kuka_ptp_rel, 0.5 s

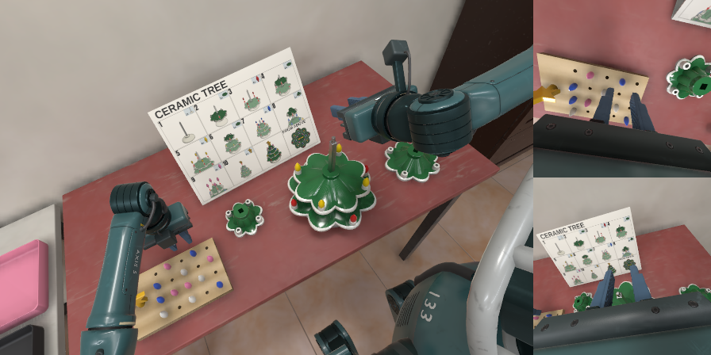R joints 133 22 -89 113 -105 92 91, 449 -25 1137, 85 -1 -53, -1 -100 0, 27. L joints 106 63 -98 87 -83 97 24, 484 392 905, 0 0 -100, -1 -100 0, 28. Torso joints 258. Base. Camera 128 231 1518, 56 -13 -82, -43 -89 -15

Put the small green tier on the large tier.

R: PTP_REL {A1 -3.21, A2 23.53, A3 0.48, A4 10.92, A5 -0.84, A6 -10.12, A7 -16.32}
R: GRIP(65.1)
L: PTP_REL {A1 -0.07, A2 0.02, A3 -0.03, A4 0.00, A5 -0.02, A6 -0.09, A7 -0.03}
